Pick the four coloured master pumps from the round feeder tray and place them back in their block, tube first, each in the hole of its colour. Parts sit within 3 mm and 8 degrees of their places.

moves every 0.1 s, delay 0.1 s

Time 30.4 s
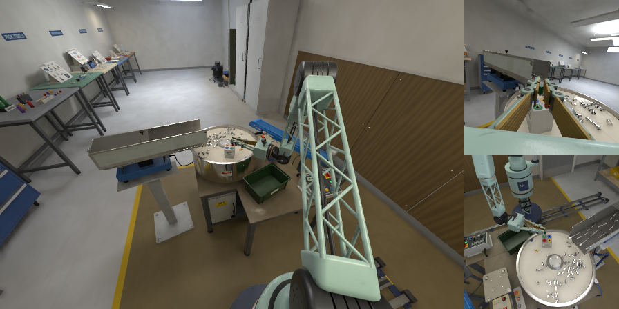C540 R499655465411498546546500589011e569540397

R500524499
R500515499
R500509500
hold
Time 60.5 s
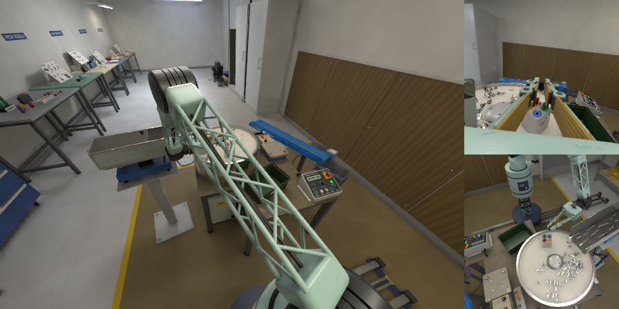C540 R483647466582507556556500417015e451540369

R500533500
R500534500
R499530500
R499524500
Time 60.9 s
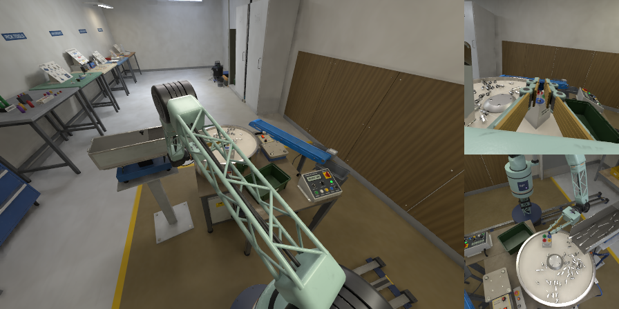C540 R483660466583506556556500417015e448552372

R499514500
R500507500
R500503499
hold
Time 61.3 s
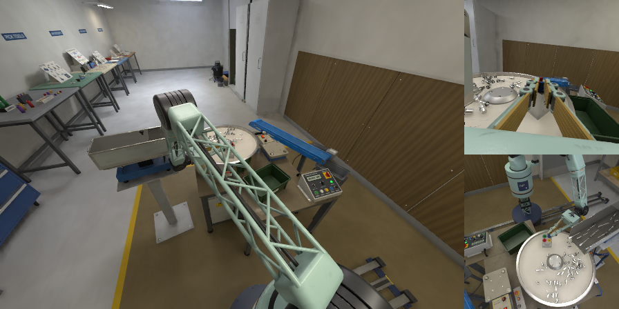C540 R483667466582506556556500417015e447557374

R500500500
hold
R500500500500500500514
R500500500500500500511
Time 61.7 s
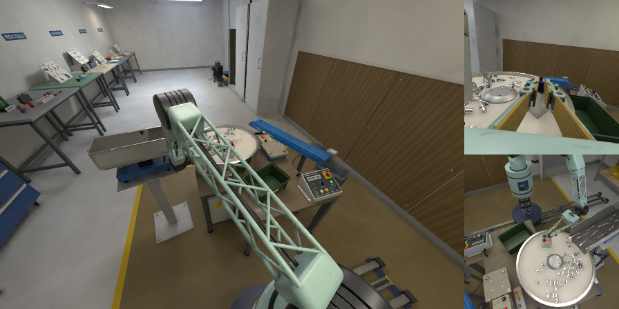C540 R483667466582507556557500418015e447557374

hold
hold
hold
hold
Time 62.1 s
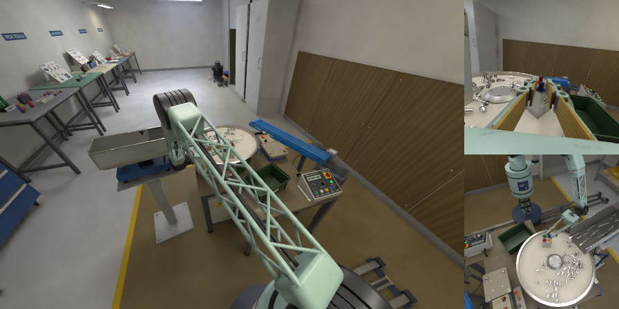C540 R483667466582507556557500418026e447557374

R498496498
R495490495500500500540
R488479491500500500540
R483471488500500500540
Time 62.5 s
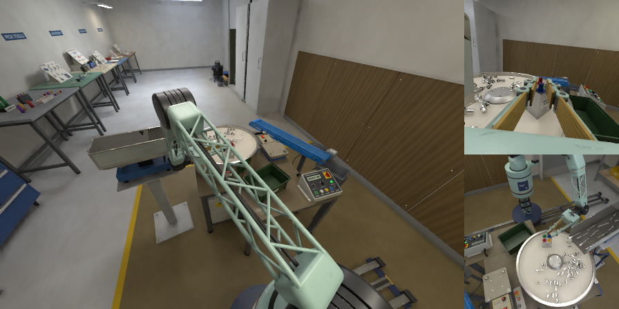C540 R482665465582506557557500418026e446555373

R481466486500501500536
R483468487
R487476491
R492486494
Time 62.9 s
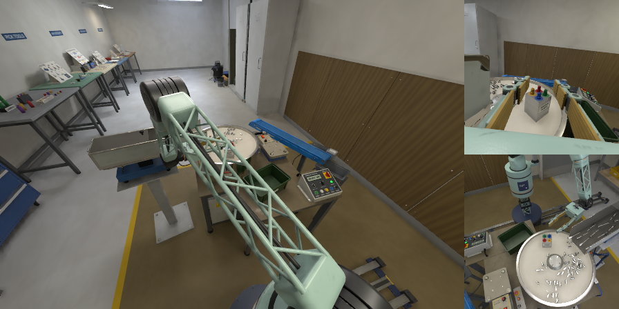C540 R475652460582507557557500418070e444544366

R496495498
hold
hold
hold
